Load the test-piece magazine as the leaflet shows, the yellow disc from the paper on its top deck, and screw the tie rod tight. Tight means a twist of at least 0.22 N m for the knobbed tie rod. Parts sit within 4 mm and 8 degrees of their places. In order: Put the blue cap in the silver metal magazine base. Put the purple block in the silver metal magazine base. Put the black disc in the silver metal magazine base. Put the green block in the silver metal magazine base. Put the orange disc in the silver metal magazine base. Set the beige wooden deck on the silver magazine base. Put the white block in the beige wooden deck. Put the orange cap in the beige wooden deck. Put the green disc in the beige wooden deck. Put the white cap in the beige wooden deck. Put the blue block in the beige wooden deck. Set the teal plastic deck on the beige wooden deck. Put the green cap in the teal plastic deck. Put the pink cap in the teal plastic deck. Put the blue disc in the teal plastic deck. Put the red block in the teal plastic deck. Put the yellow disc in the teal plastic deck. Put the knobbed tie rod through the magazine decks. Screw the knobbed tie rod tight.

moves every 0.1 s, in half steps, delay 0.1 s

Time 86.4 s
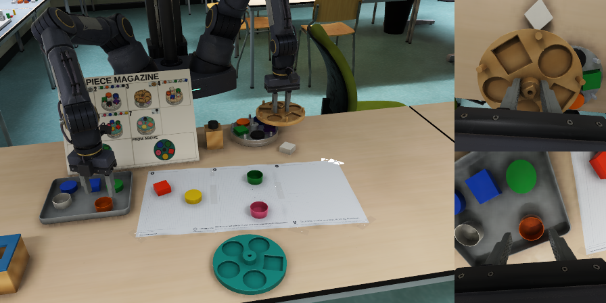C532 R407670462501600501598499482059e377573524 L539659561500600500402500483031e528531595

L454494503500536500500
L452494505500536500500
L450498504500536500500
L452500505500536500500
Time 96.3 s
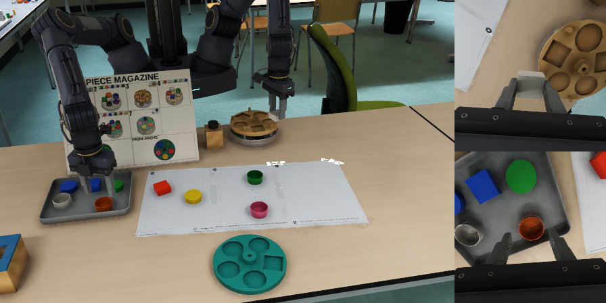C532 R407670462501600501598499482059e377573524 L536655544500600500448500586040e535535593

L474498529500536500500
L471498531500536500500
L472498529500536500500
L472500529500536500500
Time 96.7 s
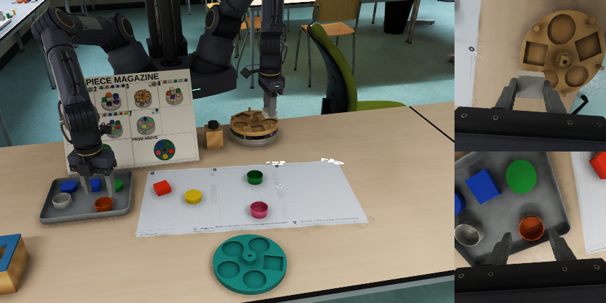C532 R407670462501600501598499482059e377573524 L529655550501600500477500597040e534533597

L471500531500536500500
L470502529500538500500
L472502527500538502500
L474502529502536502500
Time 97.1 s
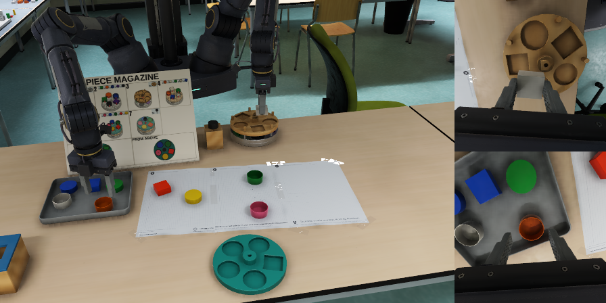C532 R407670462501600501598499482059e377573524 L523655555501600500501500600040e533532599

L473500531500536500500
L472500529500536500500
L472500529500536500500
L474500527500536500500
